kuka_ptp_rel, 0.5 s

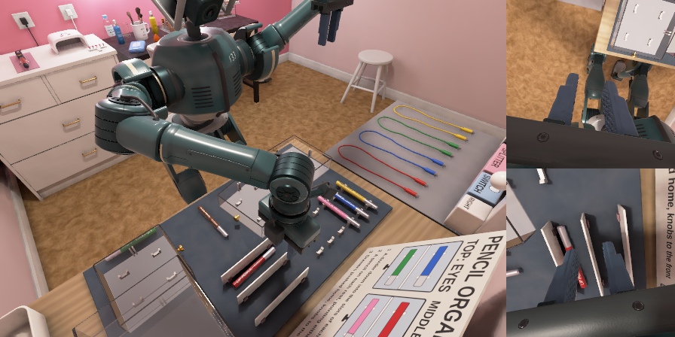R joints 110 22 -118 61 -63 82 -57, 590 -179 105, 0 0 -100, 100 1 0, 28. L joints 147 50 -101 102 -46 114 -122, 322 235 354, 0 0 -100, 0 -100 0, 28. Torso joints 255. Base. Camera 761 -393 599, -56 45 -70, 65 76 -3

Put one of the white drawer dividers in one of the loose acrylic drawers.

R: PTP_REL {A1 -2.62, A2 6.08, A3 -3.50, A4 3.92, A5 -1.96, A6 -5.70, A7 -2.96}
L: PTP_REL {A1 0.02, A2 0.06, A3 0.00, A4 0.01, A5 0.00, A6 0.02, A7 -0.02}
